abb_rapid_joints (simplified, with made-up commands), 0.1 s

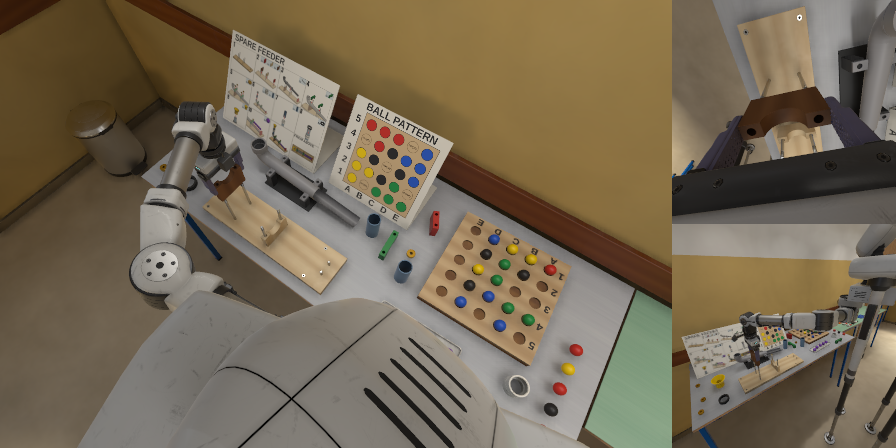R joints -92 100 97 74 78 86 -57, 594 503 960, 0 -1 -100, 97 -25 0, 90. Torso joints 664. Base. Camera 188 20 1770, 42 18 -89, 37 -93 -1
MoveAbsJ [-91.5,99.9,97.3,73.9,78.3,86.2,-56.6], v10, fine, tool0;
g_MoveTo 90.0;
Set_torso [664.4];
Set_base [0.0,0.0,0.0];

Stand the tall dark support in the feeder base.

MoveAbsJ [-91.8,99.3,97.3,74.0,78.4,85.6,-56.5], v30, fine, tool0;
g_MoveTo 80.0;
Set_base [-0.1,0.2,0.0];
